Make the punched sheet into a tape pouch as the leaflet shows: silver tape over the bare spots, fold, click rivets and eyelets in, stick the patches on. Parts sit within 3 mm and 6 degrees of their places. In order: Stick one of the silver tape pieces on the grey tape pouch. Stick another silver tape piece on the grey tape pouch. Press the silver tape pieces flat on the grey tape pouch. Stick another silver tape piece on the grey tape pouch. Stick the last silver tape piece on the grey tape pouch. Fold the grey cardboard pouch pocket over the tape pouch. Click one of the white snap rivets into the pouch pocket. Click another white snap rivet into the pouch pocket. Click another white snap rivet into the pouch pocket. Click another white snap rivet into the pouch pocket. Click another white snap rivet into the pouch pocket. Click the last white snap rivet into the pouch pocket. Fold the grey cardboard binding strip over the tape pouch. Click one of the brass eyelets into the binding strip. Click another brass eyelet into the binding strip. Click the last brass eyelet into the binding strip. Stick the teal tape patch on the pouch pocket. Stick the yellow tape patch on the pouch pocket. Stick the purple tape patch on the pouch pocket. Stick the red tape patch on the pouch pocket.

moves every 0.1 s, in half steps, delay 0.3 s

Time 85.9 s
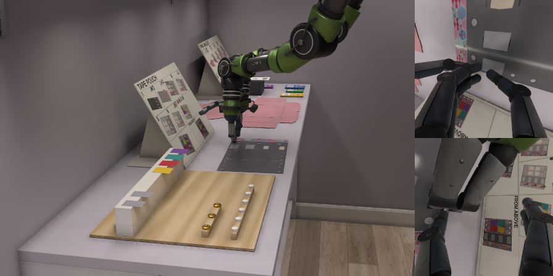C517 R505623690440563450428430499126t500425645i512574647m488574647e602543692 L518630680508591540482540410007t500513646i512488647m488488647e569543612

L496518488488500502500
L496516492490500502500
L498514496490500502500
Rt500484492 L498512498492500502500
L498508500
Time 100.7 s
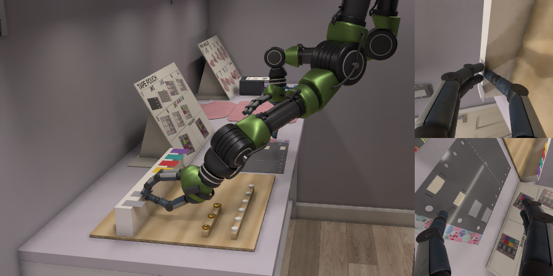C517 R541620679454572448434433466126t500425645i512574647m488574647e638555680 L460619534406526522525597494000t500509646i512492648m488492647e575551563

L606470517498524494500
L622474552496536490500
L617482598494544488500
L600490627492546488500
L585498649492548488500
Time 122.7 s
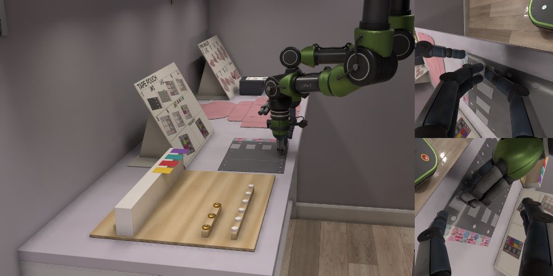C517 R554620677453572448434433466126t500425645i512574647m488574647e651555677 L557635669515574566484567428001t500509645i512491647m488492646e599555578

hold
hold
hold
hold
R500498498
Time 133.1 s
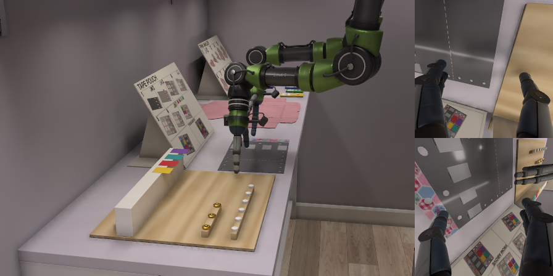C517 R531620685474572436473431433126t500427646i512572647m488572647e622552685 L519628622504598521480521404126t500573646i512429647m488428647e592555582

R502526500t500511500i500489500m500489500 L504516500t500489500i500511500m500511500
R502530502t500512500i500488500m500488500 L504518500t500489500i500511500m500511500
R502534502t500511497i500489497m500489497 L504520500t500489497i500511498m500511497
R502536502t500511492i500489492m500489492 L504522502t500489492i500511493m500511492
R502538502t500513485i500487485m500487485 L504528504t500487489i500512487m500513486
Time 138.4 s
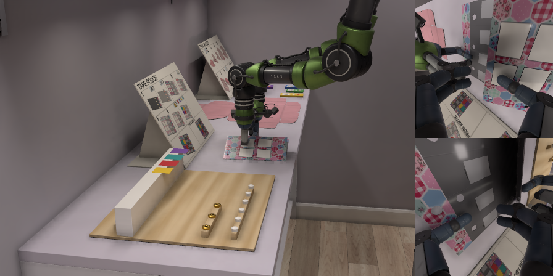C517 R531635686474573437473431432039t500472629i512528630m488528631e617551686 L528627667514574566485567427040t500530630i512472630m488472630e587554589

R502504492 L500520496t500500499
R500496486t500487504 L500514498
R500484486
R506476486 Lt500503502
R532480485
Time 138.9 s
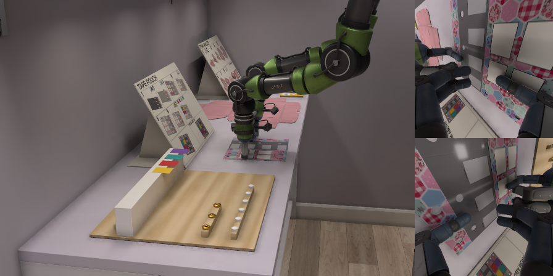C517 R531635686474573437473432432040t500470630i512528630m488528631e617551686 L528635666514572568485570430038t500527628i512472630m488472630e586553589

R561488480t500499500 Lt500505503
R583496469t500508498
R583498455t500510497 Lt500507503
R555494420t500509497 L502506500t500507503
R521494391 Lt500507503
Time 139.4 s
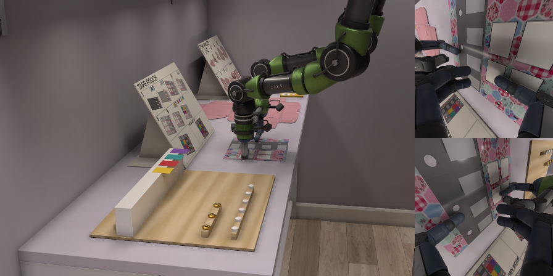C517 R537631682474572436473431433050t500460633i512528630m488528631e624553684 L528635666514573567485569429036t500526628i512472630m488472630e586553589

R494500382 Lt500508504
R485510395
R488520434
R493524468 Lt500509504
R500526492
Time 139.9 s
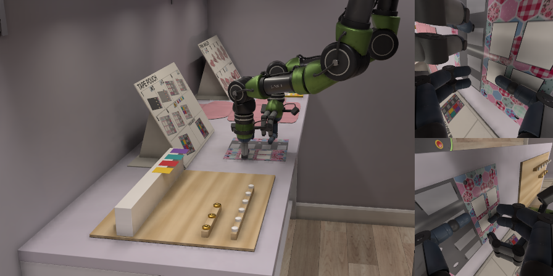C517 R545631663474572436473431433040t500470630i512528630m488528631e637555679 L528635666514573567485569429037t500527628i512472630m488472630e586553589

R500520500 Lt500510504
R500512502
R500508500 Lt500511504
hold
Rt500495502 Lt500511504
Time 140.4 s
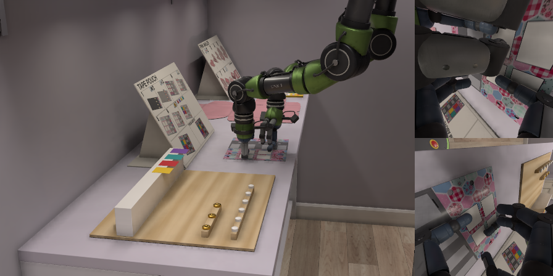C517 R544635657474572436473431433037t500473628i512528630m488528631e635554679 L528635666514573567485569429037t500527629i512472630m488472630e586553589

Rt500495503 Lt500512504
Rt500494503
Rt500493503 Lt500512504
Rt500493503 L502508500t500502503i500504500m500504500
Rt500492504 L502502504t500497501i500505500m500505500
L504494510t500496500i500505500m500505500
Rt500491504 L504480512t500495500i500505500m500505500
L504466506502498500500t500495500i500505500m500505500
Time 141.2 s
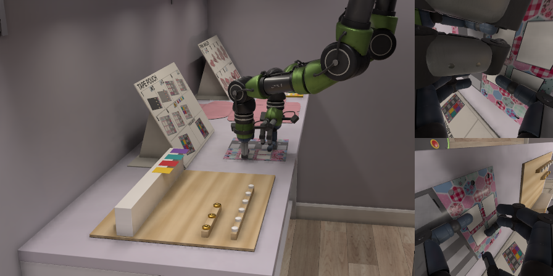C517 R544635657474572436473431433037t500474628i512528630m488528631e634554679 L528635666514572567485569429035t500526629i512474630m488474630e586553589

Rt500490504 L502450486500484500500t500499500i500501500m500501500
L499440466500468500500t500498499i500501500m500501500
Rt500489504 L498440444500442500500
L500452430498424500500i500501500m500501500
Rt500488504 L503468418496412498500t500499500
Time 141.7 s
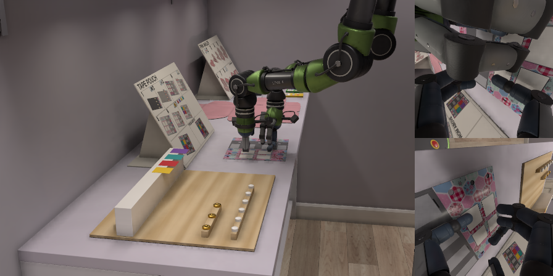C517 R544635657474573436473431433037t500474628i512528630m488528631e635555678 L528629666511572568488569429024t500521630i512479630m488480630e587554588

L503480412496408498500t500499500i500501500m500501500
L501490412494408498500
Rt500488504 L501494412494408496500
L499496414492410494500t500501501i500501500
Rt500487504 L499496414492408492500
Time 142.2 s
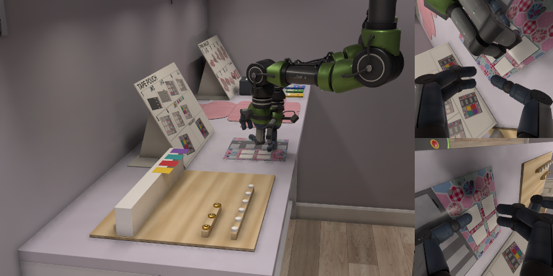C517 R544635657474573436473431433038t500473629i512528630m488528631e635555678 L527620650472574562531568433021t500519629i512480630m488481630e603555575

L499496414492408490500
L499494414492408486500
Rt500487505 L497494416495408484500
L495494416495410482500
L495496416499410480500
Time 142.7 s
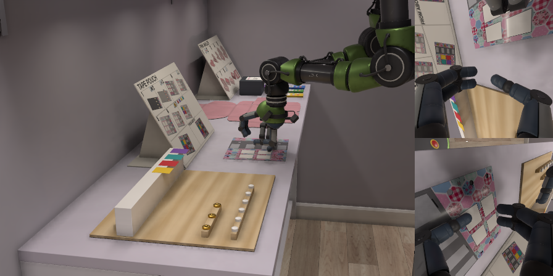C517 R544635657474573436473431433038t500472629i512528630m488528631e635555678 L527619630445579527571562466021t500520630i512481630m488481630e611554568

Rt500487504 L493496416501410478500
L493496416505410476500
L491494416507410476500
Rt500486504 L493494414511412476500
L493494414515412478500
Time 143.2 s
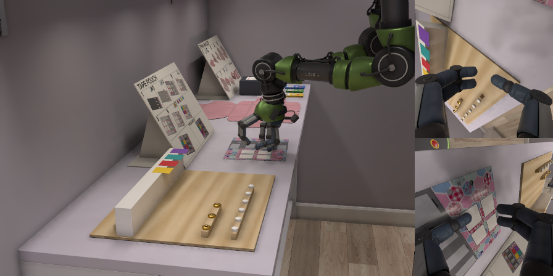C517 R544635657474573436473431433039t500472630i512528630m488528631e635555678 L526618610452587489585549521021t500520630i512481630m488481630e612554570

L493496414519412479500
L493496414523412481500
L493500414526414485500
L493506416530414489500
L494524424532414491500
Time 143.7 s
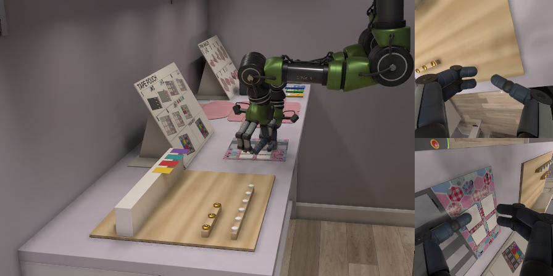C517 R544635657474573436473431433039t500472630i512528630m488528631e635555678 L525617591482596477558530576021t500520630i512481630m488481630e610555575

L496542436532418495500
Rt500485504 L499556458524438497500
L501558480514462500500
L500550496506482500500
L500540500
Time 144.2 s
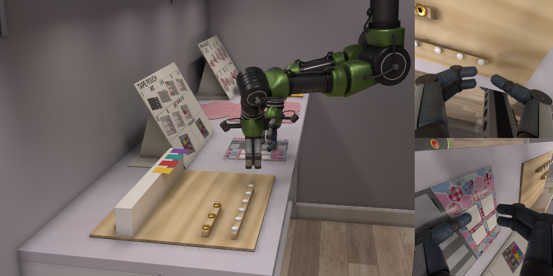C517 R544635657474573436473431432039t500472630i512528630m488528631e635555678 L524622574500600496500504600021t500520630i512481630m488481630e607555579

L500530502
L500524502
L500518502
Rt500485503 L500512500
L500506500
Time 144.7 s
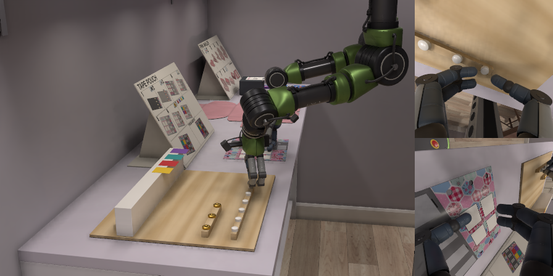C517 R543635657474573436473431432039t500471630i512528630m488528631e635555678 L524632573501600500488500599021t500520630i512481630m488481630e606555580

hold
hold
L500500502
Rt500486504
hold
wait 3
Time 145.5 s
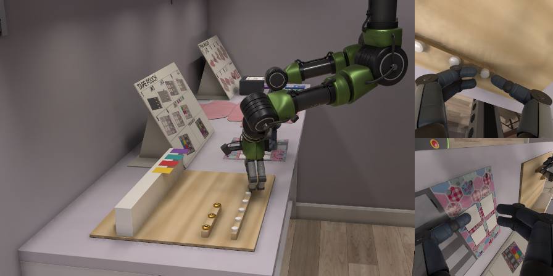C517 R543635657474573436473431433040t500471629i512528630m488528631e635555678 L524634573500600500488500599021t500520630i512481630m488481630e605555579

L498500502
L498500504
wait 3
L502500500t500496500i500504500m500504500
L504500500t500495500m500505500
Rt500486505 Lt500495500i500505500
L502498502t500495500i500505500m500505500
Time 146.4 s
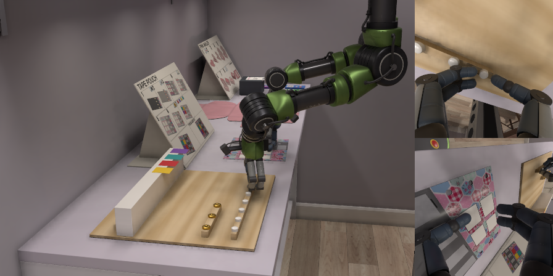C517 R543635657474573436473431433040t500471629i512528630m488528631e635555678 L524634573500600500488500599021t500520630i512482630m488481630e605555579

Lt500495500i500505500m500505500
Lt500495500i500505500m500505500
Lt500499500i500499500m500505500
Rt500486504 Lt500501499m500505500
Li500500499m500505500
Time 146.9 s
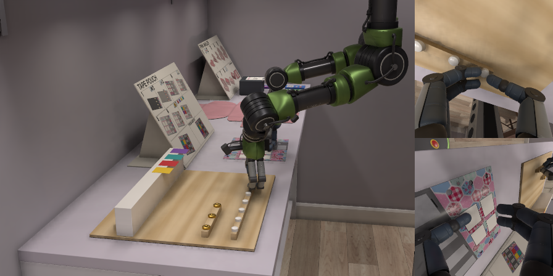C517 R543635657474573436473431432039t500471630i512528630m488528631e635555678 L524634573500600500488500599007t500512630i512488631m488489630e605555580

Lt500498499i500502499m500500499
Lt500495498i500503499m500500499
Li500504499
hold
Li500504498
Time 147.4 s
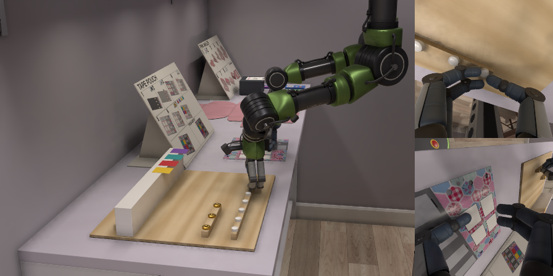C517 R543635657474573436473431432039t500471630i512528630m488528631e635555678 L524634573500600500488500599003t500512629i512488630m488494630e605555579

L500498500i500505498
L500494502
L500484502
L500472504
L500450514500502500500
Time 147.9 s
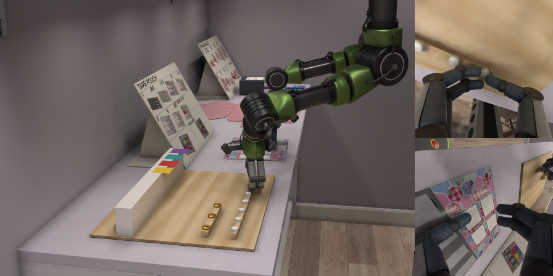C517 R543635657474573436473431432039t500471630i512528630m488528631e635555678 L524634573500600500488500599002t500510629i512488631m488494630e605555579

L497436536500504500500
L493444582500508500500
L490464628500512500500
L487486660500516500500
L487496672500516500500
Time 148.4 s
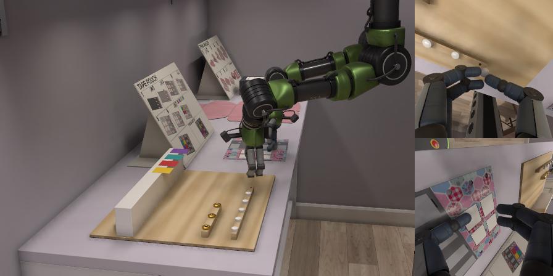C517 R543635657474573436473431432039t500471630i512528630m488528631e635555678 L524625577500600500490500599002t500510629i512488631m488494630e608555580

Rt500486503 L487500676502516500500
L487502676502516500500
L485502674504516500500
L485502674504516500500
L487500676504516500500
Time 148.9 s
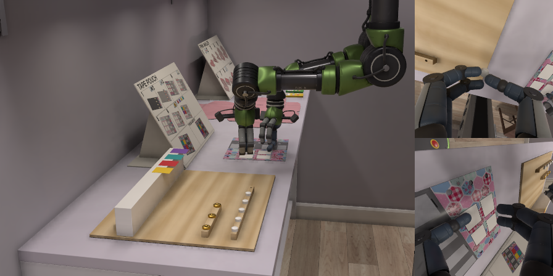C517 R543635657474573436473431432039t500471630i512528630m488528631e635555678 L521622611500600499501501600002t500510629i512488631m488494630e606555577

L487502676502516500500
L487506670502514500500
Rt500486504 L487514656502514500500
L490532620502512500500
L493548582502510502500
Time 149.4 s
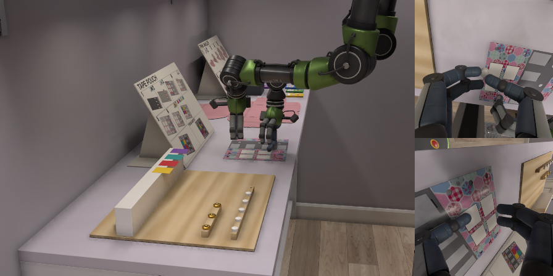C517 R543635657474573436473431432039t500471629i512528630m488528631e635555678 L518622649500600499513501599002t500510629i512488631m488494630e589554584

L497556542t500497499i500505496m500501499
L497548518
L498532504
L500514498502500500500
L500504498t500498500i500503499m500499501
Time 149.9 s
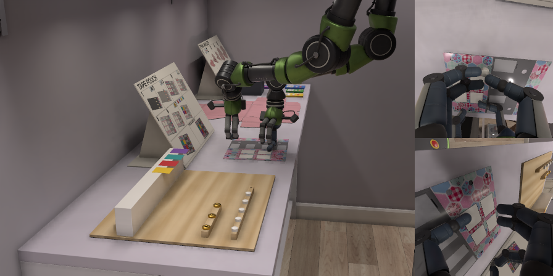C517 R543635657474573436473431433039t500471629i512528630m488528631e635555678 L516631670500600499520501598002t500510629i512488630m488494629e576550598

Lt500499500
hold
Lt500498499
hold
hold
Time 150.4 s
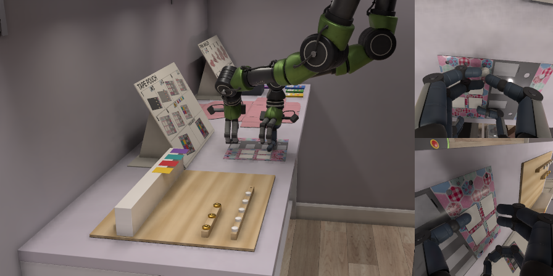C517 R543635657474573436473431433039t500471629i512528630m488528631e635555678 L516633670500600500521500598002t500511630i512489630m488494630e574549599

L500512500
L498522498500498500500
L498528498
L498522500
Rt500485505 L500516500
L500512500
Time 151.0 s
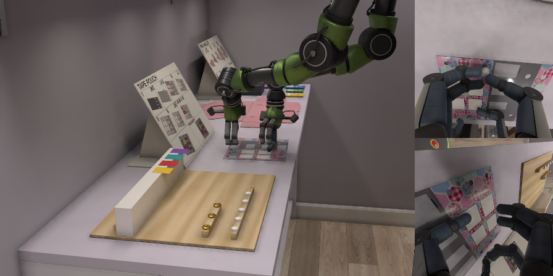C517 R543635657474573436473431433039t500471629i512528630m488528631e635555678 L516635670500600500520500598002t500511630i512489630m488494630e574549600

L502510500
L500508500
hold
Lt500497498i500503499
Lm500501500
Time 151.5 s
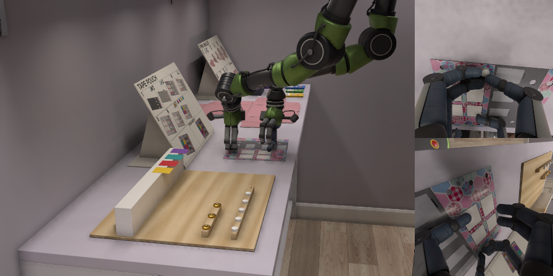C517 R543635657474573436473431433039t500471630i512528630m488528631e635554678 L516639670500600500520500598002t500511630i512489630m488494630e572548601

Rt500485504 Li500504499
Li500505498m500501499
Lt500496498
hold
Lt500497499i500504499
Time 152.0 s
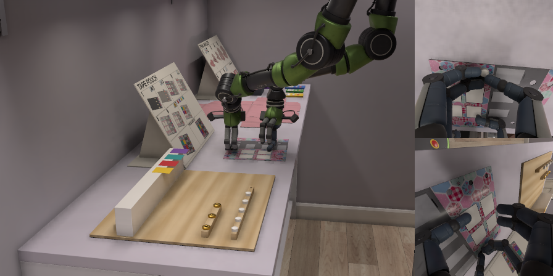C517 R543635657474573436473431433039t500471630i512528630m488528631e635555678 L516639670500600500520500598002t500510629i512488631m488494630e572548601

L500502498t500499500i500501500
L500500498t500501500i500499500m500499500
Lt500502500i500498500m500497501
Lt500504500i500496500m500496501
Rt500485503 L500496500t500505500i500495500m500495500
L500490500t500509501i500494500m500490501
L500476500t500506501i500497500m500491501
L502462498
Rt500485504 L502440486500498500500t500501500
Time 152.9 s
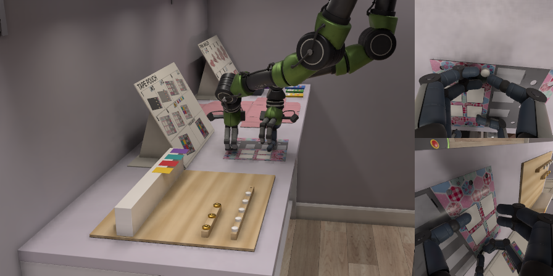C517 R543635657474573436473431433039t500471630i512528630m488528631e635555678 L516639669500600500520500598010t500515629i512484631m488490629e572548601

R502510500 L503424466500496500500
R500504496 L505430416500492500500m500499500
R498496492 L506448368498488500500
R498484490 L509470330498486498500
R500476496 L510480318500486498500
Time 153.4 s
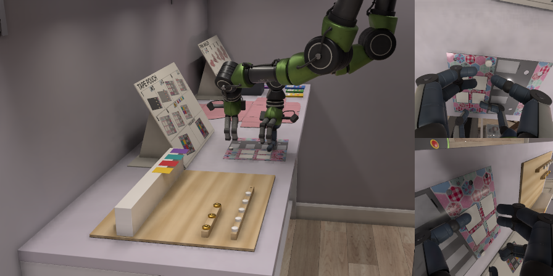C517 R543635657474573436473431433039t500471629i512528630m488528631e635555678 L516628666500600501518499598021t500520630i512481631m488482630e576550597

R505480522508496498500t500492502 L512486314500486500500
R510486554518492493500t500494501 L512488316498486500500
R517494591532488489500t500508498 L514488316498486500500
R521496613540486485500t500512497 L514488316498486500500
R522496627546484485500t500512497 L512488316498486500500
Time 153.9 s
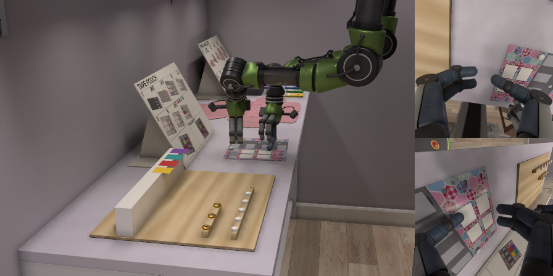C517 R543631658476574438473433431053t500458633i512528630m488528631e635555678 L517621630500600501508499600021t500520630i512481631m488482631e594555580

R522496627548484485500t500507498 L512488316496486500500
R520498615544486487500 L512490314496486500500
R517502597540488491500 L512494318496486500500
R514510570532490493500 L509516342498486500500
R510516548524492495500 L508538374498488498500
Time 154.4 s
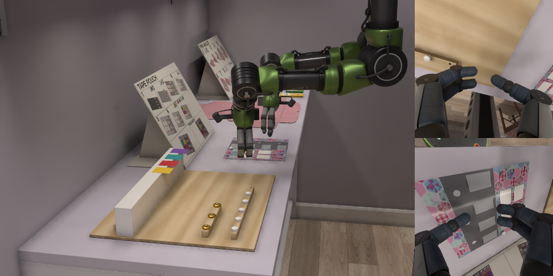C517 R548631683490592461476460411040t500470630i512528630m488528631e634554679 L520618590500600501498499600021t500520630i512481631m488482631e606555578

R505514526514496496500 L506558422
L503562460496496500500
R502502502 L502554488
L502542498
L502530500
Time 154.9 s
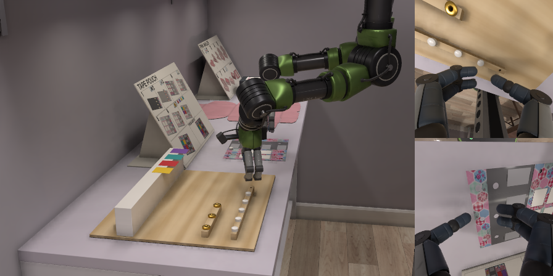C517 R550633696496598479481478404040t500471630i512528630m488528631e632554680 L521625562500600501489499599021t500520630i512481631m488482631e601555579

L502522500500500500500
L502516500
L502512500
hold
hold
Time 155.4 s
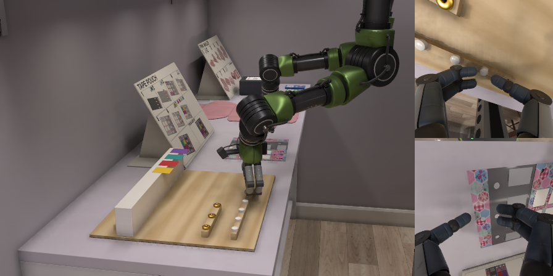C517 R550633696496598479481479404040t500471630i512528630m488528631e632554680 L521633561500600500488500599021t500520630i512481631m488482631e600555578

L502500500
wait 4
L504498500
hold
hold
hold
L502498498t500496500i500504500m500504500
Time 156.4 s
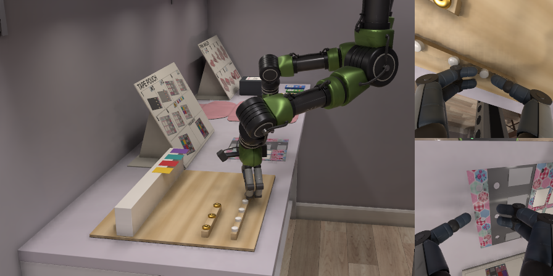C517 R550633696496598479481479404040t500471630i512528630m488528631e632554680 L521634561500600500488500599021t500520630i512481631m488482631e599555578

L504498498t500495500i500505500m500505500
Lt500495500i500505500m500505500
Lt500495500i500505500m500505500
Lt500495500i500505500m500505500
Lt500495500i500505500m500505500
Lt500500499i500500499m500505500
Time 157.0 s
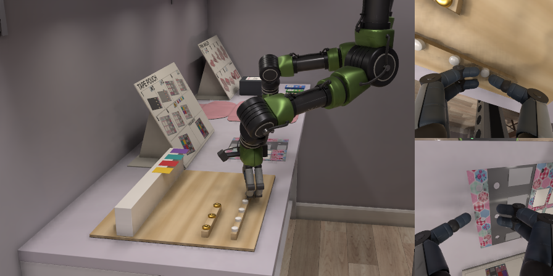C517 R550633696496598479481479404040t500471630i512528630m488528631e632554680 L522634561500600500488500599012t500515630i512486631m488486631e600555578

Lt500501499i500500499m500505500
Lt500498499i500502499m500500499
Lt500496499i500504499m500500499
Lt500495499m500500499
Lt500496498
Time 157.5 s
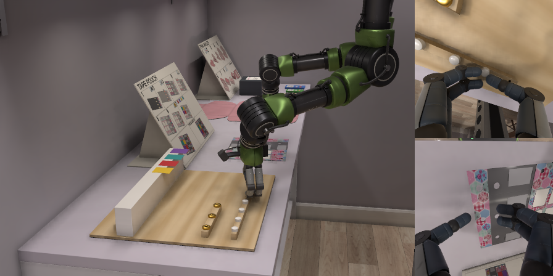C517 R550633696496598479481479404040t500471630i512528630m488528631e632554680 L522634561500600500488500599005t500512629i512488631m488493631e600555578

Li500504498
Li500505497m500501499
L502496500
L502492500
L502482500
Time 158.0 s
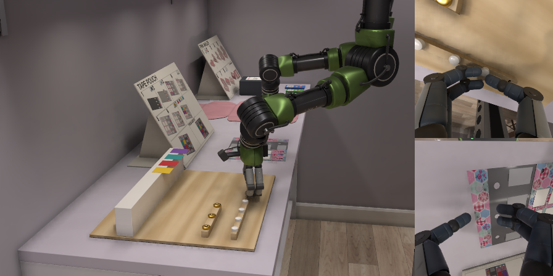C517 R550633696496598479481479404040t500471630i512528630m488528631e632554680 L522634561500600500488500599002t500510629i512488631m488493630e600555578

L502470502
L502448516500502500500
L499434538500504500500
L495442586500508500500
L492464630500512500500
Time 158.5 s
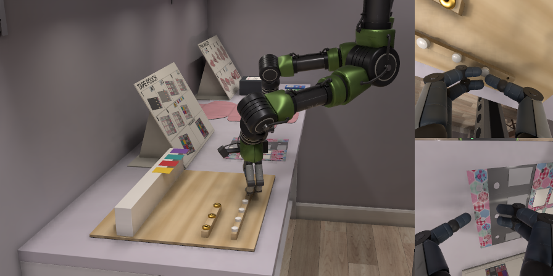C517 R550633696496598479481479404040t500471630i512528630m488528631e632554680 L522631561500600500488500599002t500510629i512488631m488494629e600555578

L489486664500514500500
L489496674500516500500
L488500678502516500500
L488500678502516502500
L488500678504514502500
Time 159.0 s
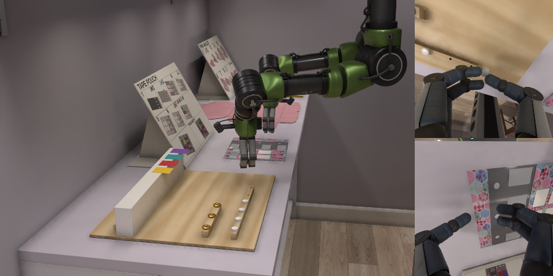C517 R550633696496598479480479404040t500471630i512528630m488528631e632554680 L520622584500600499496501600002t500510629i512488631m488494629e605555579

L488500678504514500500
L488502678504514500500
L486502678502516500500
L487506674502516500500
L489512662502514500500
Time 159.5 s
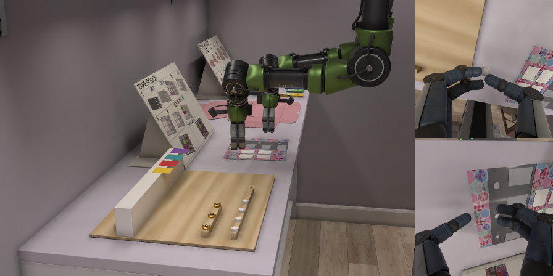C517 R550633696496598479481479404040t500471630i512528630m488528631e632554680 L517622623500600499507501600002t500510629i512489631m488494629e598555578

L492530626504512500500
L495546586504508502500
L497554544502506502500
L499548518
L500532504
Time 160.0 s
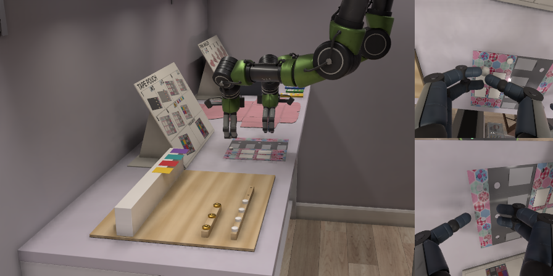C517 R550633696496598479481479404040t500471630i512528630m488528631e632554680 L514626657501600499518501598002t500510629i512489631m488494629e581553590

L502516498502500500500
hold
hold
L502498500
hold
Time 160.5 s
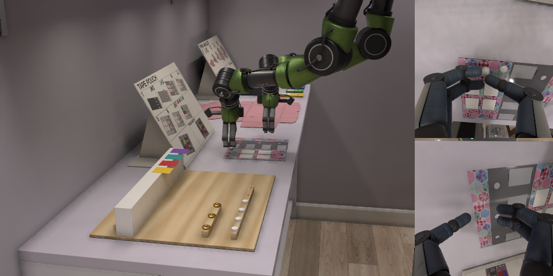C517 R550633696496598479481479404040t500471630i512528630m488528631e632554680 L514634661500600500520500598002t500510629i512489631m488494629e576551595

hold
L502510500
L504520500
L504524500
L504520500
L502516498
L502512498
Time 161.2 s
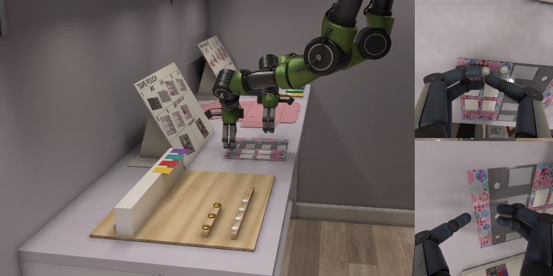C517 R550633696496598479481479404040t500471630i512528630m488528631e632554680 L514635661500600500520500598002t500510629i512489631m488494629e576551595

L502508498
L502506500
hold
hold
hold
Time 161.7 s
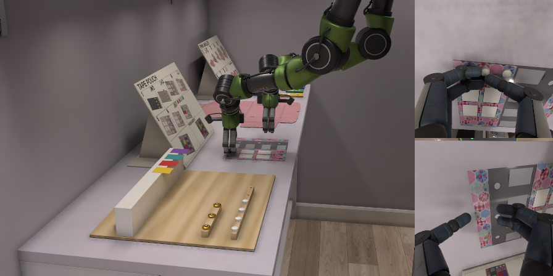C517 R550633696496598479481479404040t500471630i512528630m488528631e632554680 L514639661500600500520500598002t500510629i512489631m488494629e575550596

L502500498t500499500i500503499
L502498498t500500501i500501500
Lt500502500i500499500m500498500
L502498498t500503500i500497500m500497500
L502494500t500505500i500495500m500495500
L502488500t500508500i500493500m500491501
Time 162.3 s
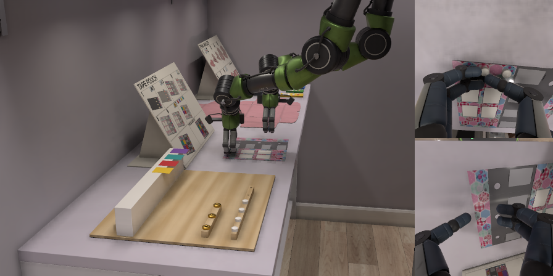C517 R550633696496598479481479404040t500471630i512528630m488528631e632554680 L514639661500600500520500598002t500510629i512488631m488494629e575550596

L502476500i500496500m500491501
L502462496t500504500m500493501
L500440488500498500500
L501426472500496500500m500498501
L504430428500492500500
